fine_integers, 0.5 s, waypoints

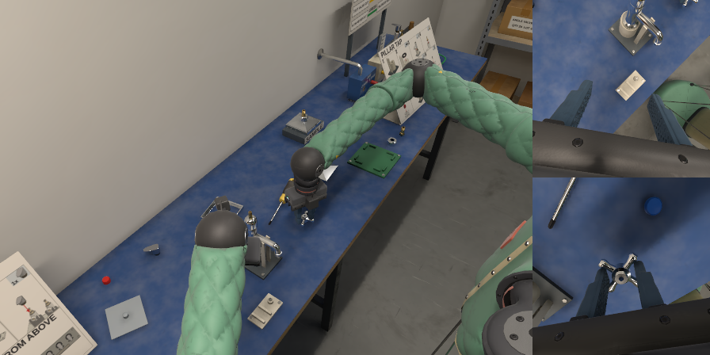R 637 -34 63, 0 0 -100, -46 -89 0, 32. L 602 295 254, 23 -35 -91, -84 -54 0, 70. Base. Camera 232 652 965, 45 -57 -68, -80 -60 -3
63729,-3447,6350,30526,-7408,29,3231,60216,29523,25383,25296,-13811,5592,7007,0,0,0

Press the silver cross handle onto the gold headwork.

65649,1880,14790,31325,1747,-38,2241,60259,29576,25354,25293,-13805,5591,7007,-2,-1,-2
